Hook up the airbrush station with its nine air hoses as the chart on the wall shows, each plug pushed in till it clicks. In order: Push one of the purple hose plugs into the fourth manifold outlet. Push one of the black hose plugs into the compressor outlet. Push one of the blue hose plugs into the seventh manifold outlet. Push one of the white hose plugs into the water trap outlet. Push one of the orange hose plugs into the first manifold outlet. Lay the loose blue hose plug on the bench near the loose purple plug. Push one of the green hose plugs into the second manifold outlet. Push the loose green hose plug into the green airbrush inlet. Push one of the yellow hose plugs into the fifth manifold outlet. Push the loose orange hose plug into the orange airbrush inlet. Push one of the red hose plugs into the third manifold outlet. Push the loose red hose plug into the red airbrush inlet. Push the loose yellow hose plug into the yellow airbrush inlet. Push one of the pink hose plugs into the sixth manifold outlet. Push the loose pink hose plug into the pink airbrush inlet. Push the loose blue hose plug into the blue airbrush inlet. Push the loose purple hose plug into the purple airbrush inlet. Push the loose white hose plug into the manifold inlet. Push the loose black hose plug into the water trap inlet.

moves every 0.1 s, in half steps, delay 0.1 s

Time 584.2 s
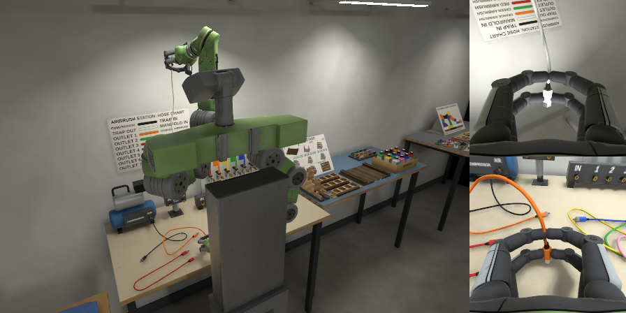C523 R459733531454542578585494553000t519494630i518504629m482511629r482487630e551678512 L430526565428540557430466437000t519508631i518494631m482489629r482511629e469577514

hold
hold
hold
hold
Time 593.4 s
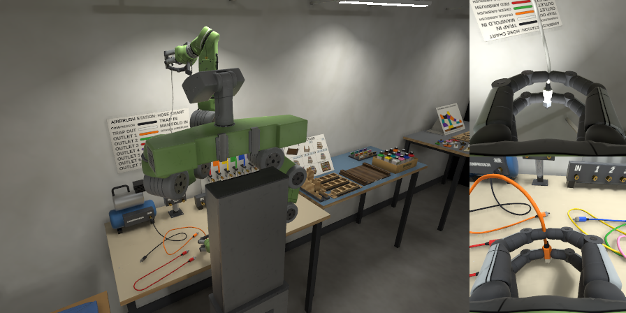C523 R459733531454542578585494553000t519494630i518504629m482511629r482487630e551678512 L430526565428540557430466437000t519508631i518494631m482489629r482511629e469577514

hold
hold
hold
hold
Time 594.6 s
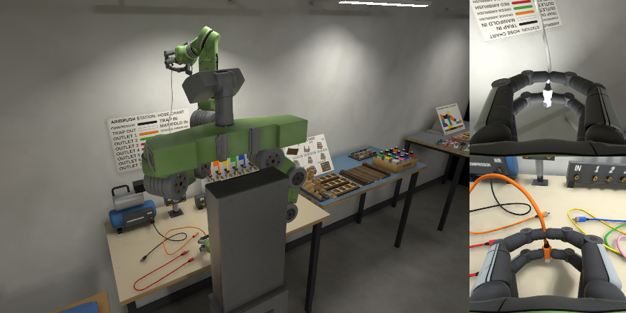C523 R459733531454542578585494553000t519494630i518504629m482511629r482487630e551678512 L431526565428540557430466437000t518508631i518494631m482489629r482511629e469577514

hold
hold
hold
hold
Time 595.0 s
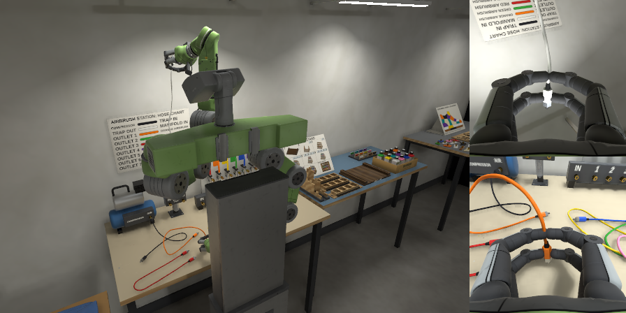C523 R459733530454542578585494553000t519494630i518504629m482511629r482487630e551678512 L430526565428540557430466437000t518508631i518494631m482489629r482511629e469577514

hold
hold
hold
hold
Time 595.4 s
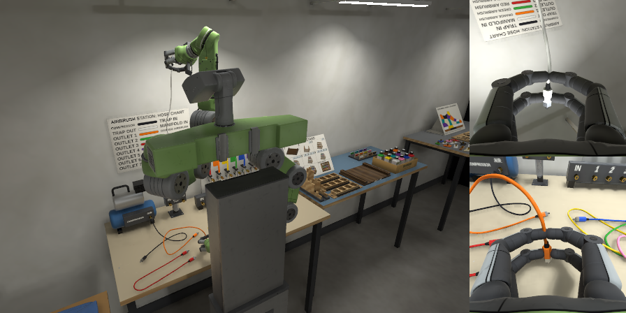C523 R459733531454542578585494553000t519494630i518504629m482511629r482487630e551678512 L430526565428540557430466437000t518508631i518494631m482489629r482511629e469577514

hold
hold
hold
hold
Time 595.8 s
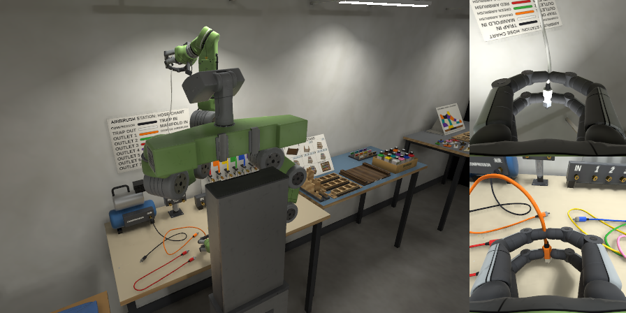C523 R459733530454542578585494553000t519494630i518504629m482511629r482487630e551678512 L430526565428540557430466437000t518508631i518494631m482489629r482511629e469577514

hold
hold
hold
hold
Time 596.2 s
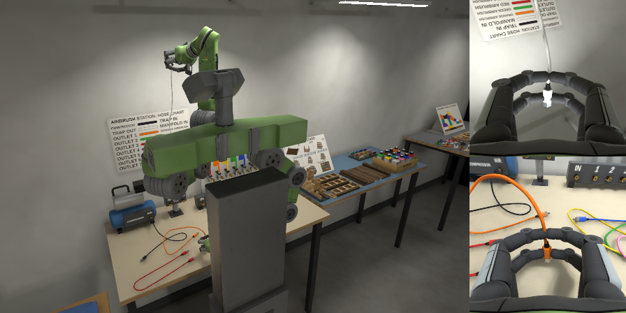C523 R459733531454542578585494553000t519494630i518504629m482511629r482487630e551678512 L430526565428540557430466437000t518508631i518494631m482489629r482511629e469577514

hold
hold
hold
hold
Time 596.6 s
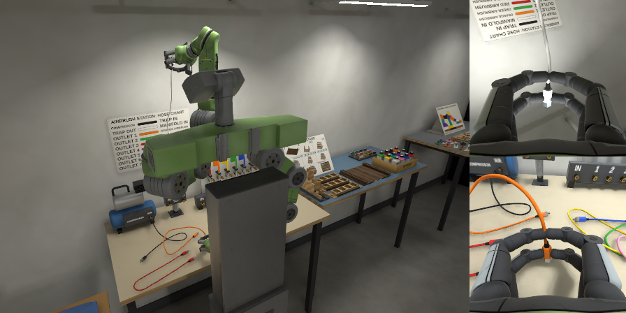C523 R459733531454542578585494553000t519494630i518504629m482511629r482487630e551678512 L430526565428540557430466437000t518508631i518494631m482489629r482511629e469577514

hold
hold
hold
hold
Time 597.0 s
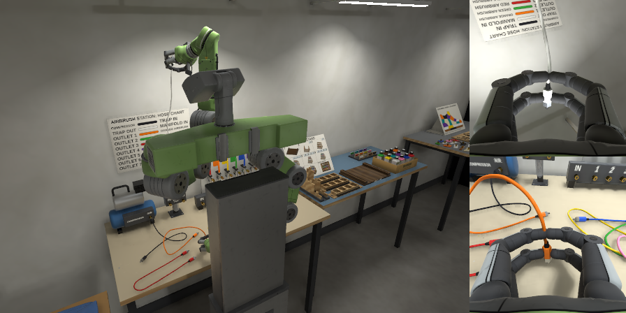C523 R459733531454542578585494553000t519494630i518504629m482511629r482487630e551678512 L430526565428540557430466437000t518508631i518494631m482489629r482511629e469577514

hold
hold
hold
hold
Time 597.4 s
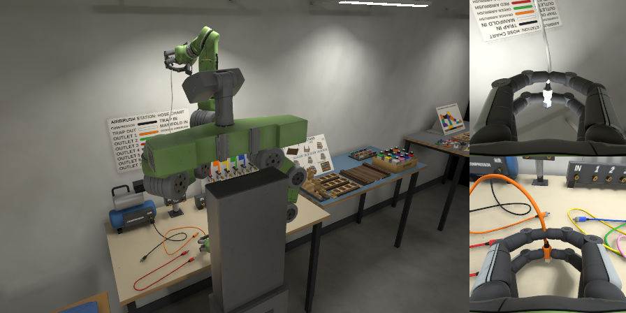C523 R459733531454542578585494553000t519494630i518504629m482511629r482487630e551678512 L430526565428540557430466437000t518508631i518494631m482489629r482511629e469577514

hold
hold
hold
hold
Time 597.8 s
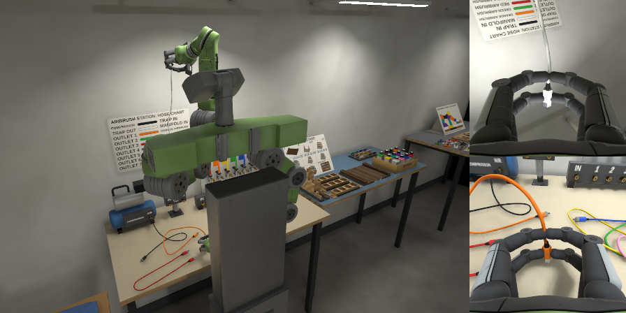C523 R459733531454542578585494553000t519494630i518504629m482511629r482487630e551678512 L430526565428540557430466437000t518508631i518494631m482489629r482511629e469577514

R500494502494510496500
R500488510486524494500
R500482518474542491500
R502476524464558487500
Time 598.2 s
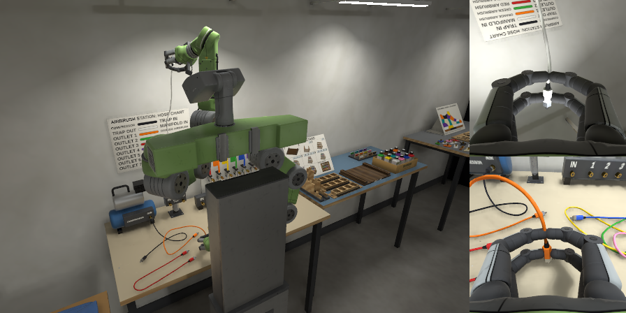C523 R459732532462547579589495546000t519494630i518504629m482511629r482487630e549678510 L431526565428540557430466437000t518508631i518494631m482489629r482511629e469577514

R503470530452568489500
R503468534444574495500
R505468536438574505500
R507468538438574513500
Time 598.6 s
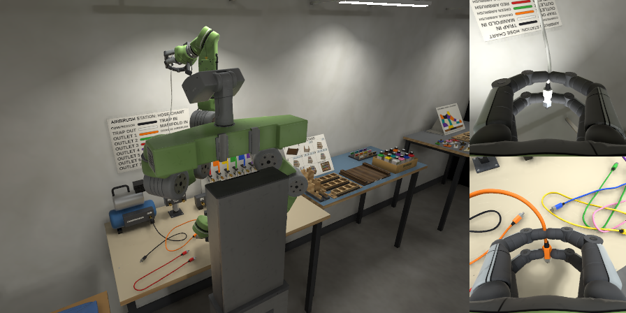C523 R461728539501574567600497501000t519494630i518504629m482511629r482487630e536677502 L430526565428540557430466437000t518508631i518494631m482489629r482511629e469577514

R509470542442574521500
R511476544448574525500
R513484550457574529500
R515490558467574529500
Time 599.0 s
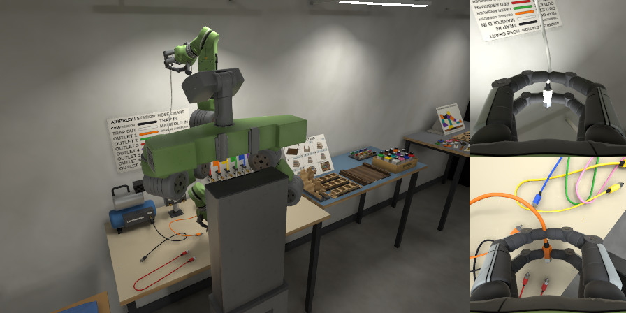C523 R464723547514596523586500449000t519494630i518504629m482511629r482487630e525674502 L430526565428540557430466437000t518508631i518494631m482489629r482511629e469577514

R515500564482572524500
R515506568492572516500
R515508568498574508500
R515508568500574502500
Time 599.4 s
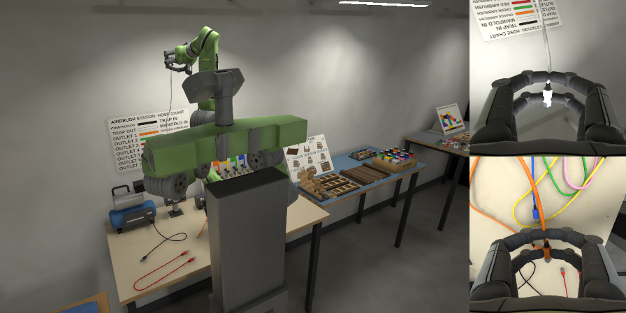C523 R467723560501600501546501411000t519494630i518504629m482511629r482487630e521676508 L431526565428540557430466437000t518508632i518494631m482489629r482511629e469577514

R513508568502572500500
R513508568502572500500
R515508568502574500500
R513508568502572500500
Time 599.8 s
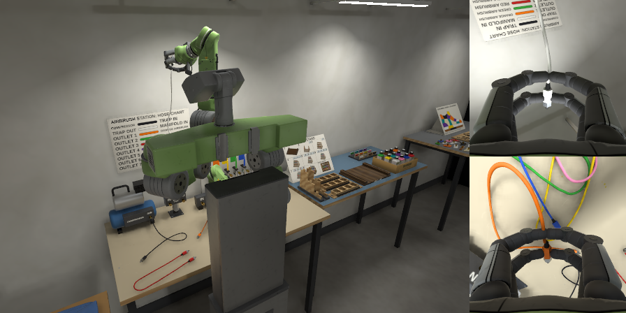C523 R470725575500600500492500400000t519494630i518504629m482511629r482487630e516678516 L430526565428540557430466437000t518508632i518494631m482489629r482511629e469577514

R513506566502572498500
R513506568502572498500
R511510568502572500500
R507514566502568500500
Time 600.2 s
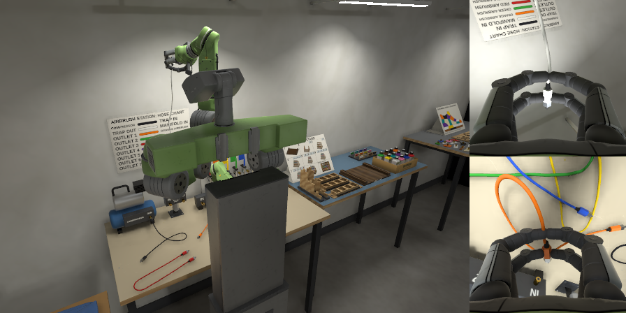C523 R474728593501600500436501423000t519494630i518504629m482511629r482487630e512678529 L431526565428540557430466437000t518508632i518494631m482489629r482511629e469577514

R499520560502552500500
R491526554502534500500
R483526546502518500500
R481526538
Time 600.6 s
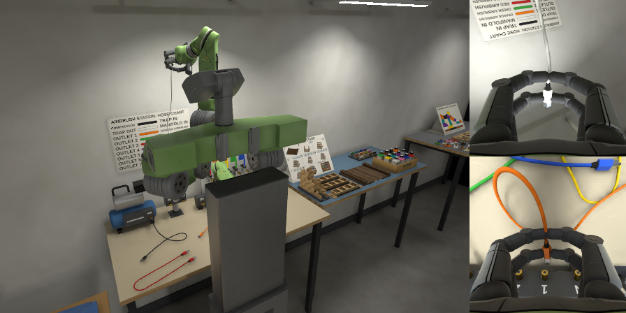C523 R474732604502600499414501448000t519494630i518504629m482511629r482487630e509676537 L430526565428540557430466437000t518508632i518494631m482489629r482511629e469577514

R483516526t500517487
R490506512
R494500502
hold
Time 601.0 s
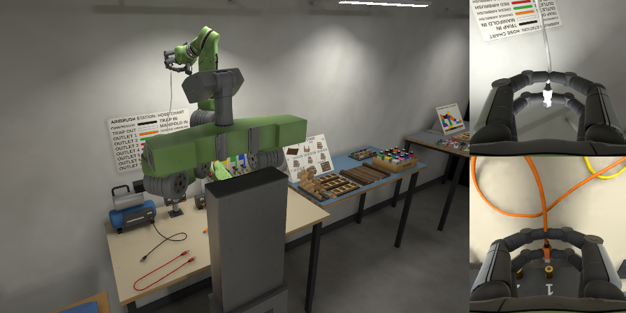C523 R471736611502600500413501451000t519494630i518504629m482511629r482487630e506674543 L430526565428540557430466437000t518508632i518494631m482489629r482511629e469577514

hold
R500498498
hold
hold
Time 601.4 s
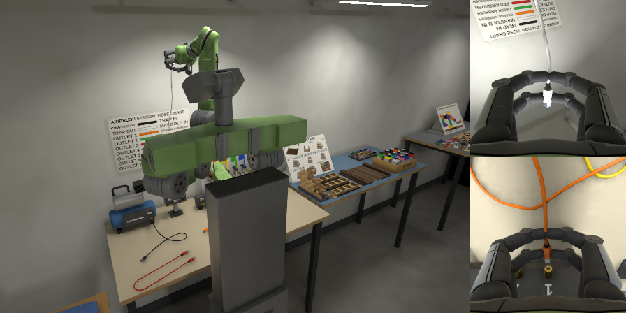C523 R470736611501600500413501450000t519494630i518504629m482511629r482487630e506674543 L431526565428540557430466437000t518508632i518494631m482489629r482511629e469577514

Rr500527481
hold
Ri500474479
Rr500527480
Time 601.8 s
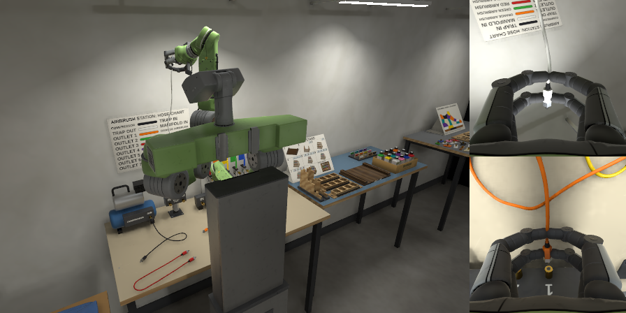C523 R470736611501600500413501450000t519494630i518504630m482511630r482487630e506674543 L430526565428540557430466437000t518508632i518494631m482489629r482511629e469577514

hold
hold
hold
hold
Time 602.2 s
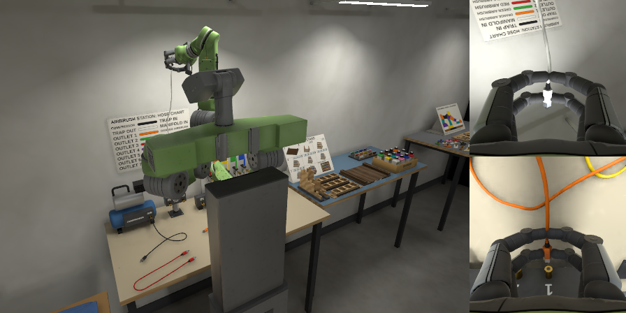C523 R470736611501600500413501450000t519494630i518504630m482511630r482487630e506674543 L430526565428540557430466437000t518509632i518494631m482489629r482511629e469577514

hold
hold
hold
hold
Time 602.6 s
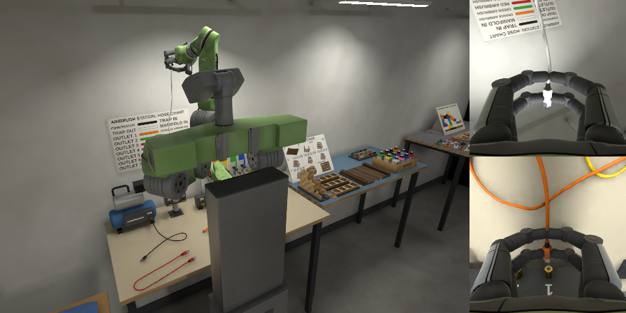C523 R470736611501600500413501450000t519494630i518504630m482511630r482487630e506674543 L430526565428540557430466437000t518509632i518494631m482489629r482511629e469577514

hold
hold
hold
hold
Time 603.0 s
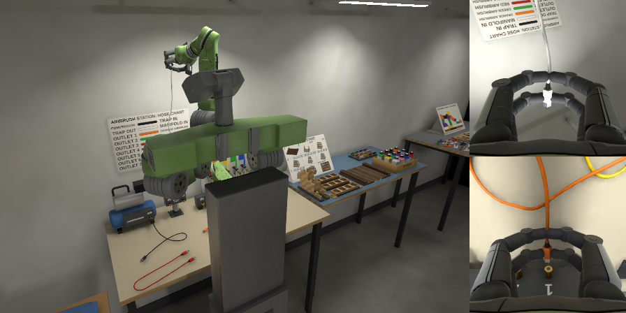C523 R470736611501600500413501450000t519494630i518504630m482511630r482487630e506674543 L430526565428540557430466437000t518509632i518494631m482489629r482511629e469577514

hold
hold
hold
R492496506e494478512
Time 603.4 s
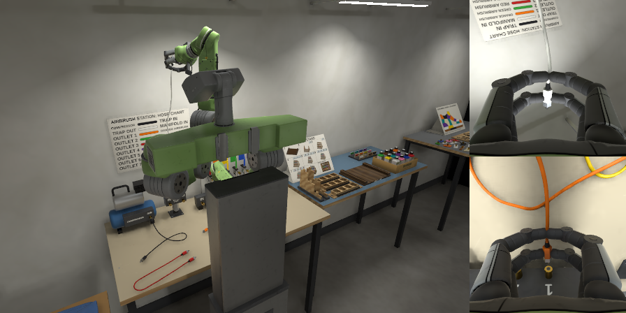C523 R470736611501600500413501450000t519494630i518504630m482511630r482487630e506674543 L430526565428540557430466437000t518509632i518494631m482489629r482511629e469577514

R488494514e488472520
R488494516e490480520
R490498512
R492498512
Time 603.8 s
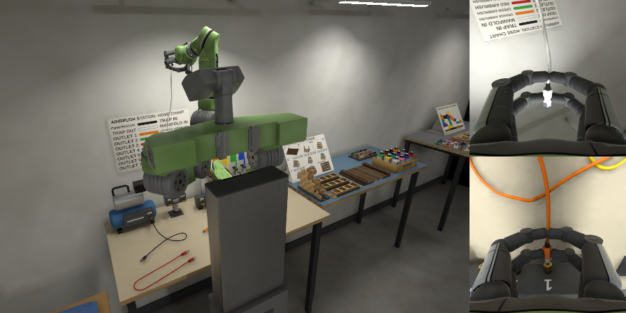C523 R468736614501600500413501450000t519494630i518504630m482511630r482487630e503670547 L430526565428540557430466437000t518509632i518494631m482489629r482511629e470577515

R492496510m500474481
R492494512
R492496514
R490494516
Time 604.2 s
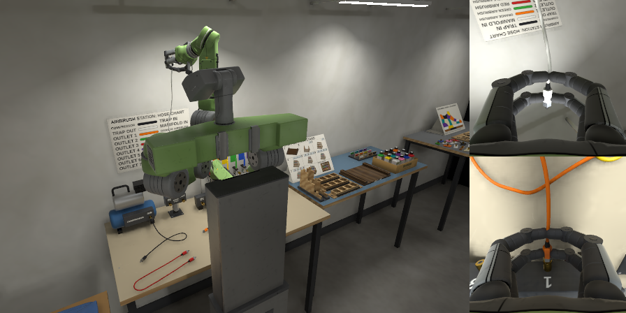C523 R467736616501600499413501451000t519494630i518504630m482511630r482487631e503669549 L431525564428540557430466437000t518509632i518494631m482489629r482511629e470577515

R490494516
hold
hold
hold
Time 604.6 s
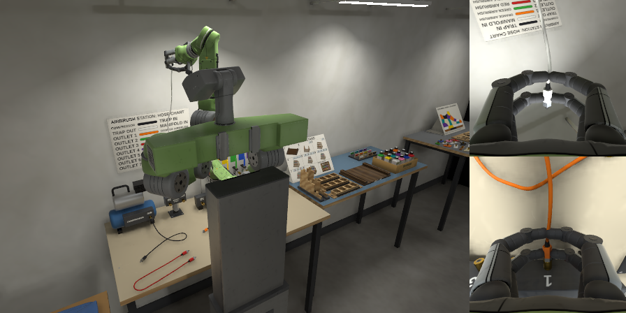C523 R467736617501600499413501451000t519494631i518504630m482511629r482487631e502667550 L431525564428540557430466437000t518509632i518494631m482489629r482511629e469577515

hold
hold
R496492506
R498492500
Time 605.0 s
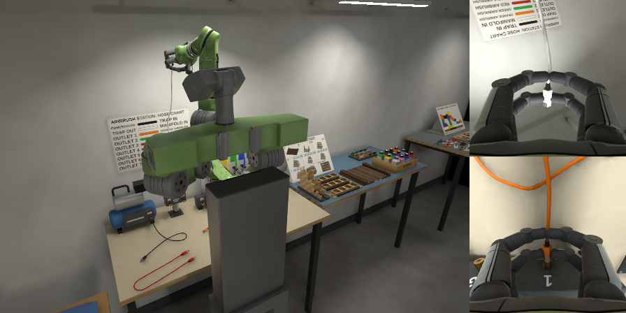C523 R467736617501600500413501451000t519494631i518504630m482511630r482487631e502668550 L431525564428540557430466437000t518509632i518494631m482489629r482511629e469577515

R500494496
R502494492
R502492492
R502494492
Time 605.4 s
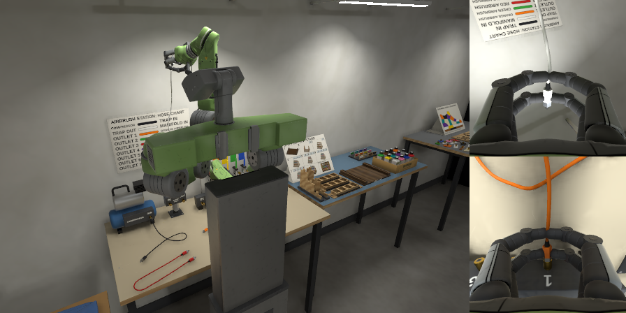C523 R467736617501600500413501450000t519494631i518504630m482511630r482487631e503669548 L430526566428540557431466437000t518509632i518494631m482489629r482511629e469577515

hold
hold
hold
hold
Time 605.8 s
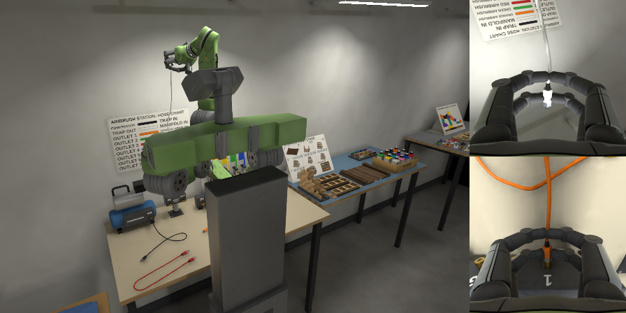C523 R467736617501600500413501450000t519494631i518504630m482511630r482487631e503669548 L430526565428540557431466437000t518509632i518494631m482489629r482511629e470577514

hold
hold
hold
hold
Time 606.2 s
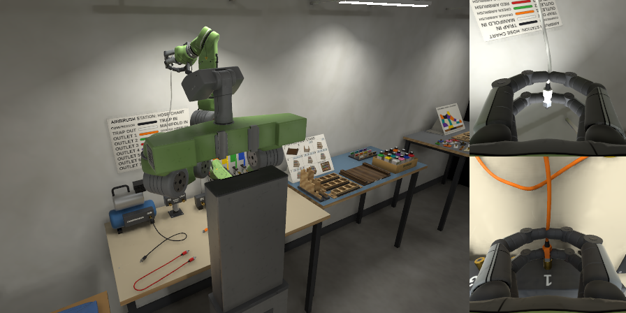C523 R467736617501600500413501450000t519494631i518504630m482511630r482487631e503669548 L430526565428540557430466437000t518509632i518494631m482489629r482511629e470577514

hold
hold
hold
hold
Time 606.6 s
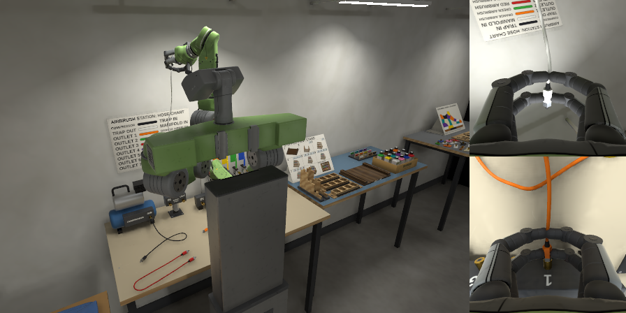C523 R467736617501600500413501450000t519494631i518504630m482511630r482487631e503669548 L430526565428540557430466437000t518509632i518494631m482489629r482511629e470577514

hold
hold
hold
hold
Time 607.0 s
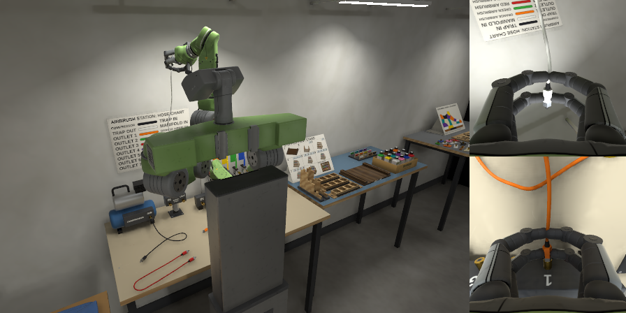C523 R467736617501600500413501450000t519494631i518504630m482511630r482487631e503669548 L430526565428540557430466437000t518509632i518494631m482489629r482511629e470577514

hold
hold
hold
hold
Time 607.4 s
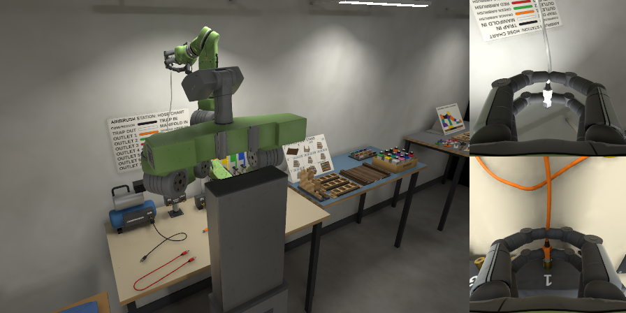C523 R467736617501600500413501450000t519494631i518504630m482511630r482487631e503669548 L430526565428540557430466437000t518509632i518494631m482489629r482511629e470577514

hold
hold
hold
hold
